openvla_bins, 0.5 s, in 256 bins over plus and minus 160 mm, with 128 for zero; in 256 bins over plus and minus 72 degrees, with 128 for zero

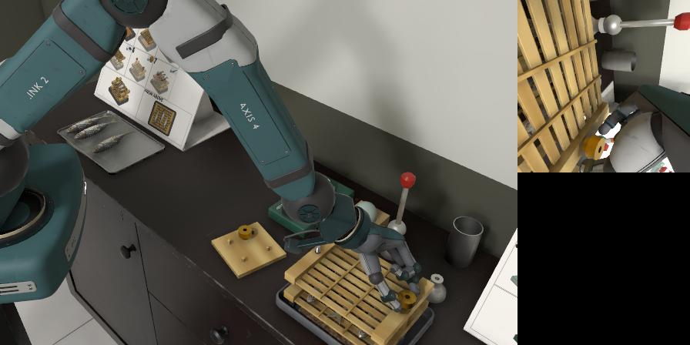R 228 190 808, 43 90 -2, 70 -31 64, 23, tips 15 20 124, 15 73 126, 6 44 74. Base. Camera 1597, 1 -80 -60

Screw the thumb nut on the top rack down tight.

128 128 128 127 128 126 43 128 132 128 128 122 128 128 128 128 128 128 128
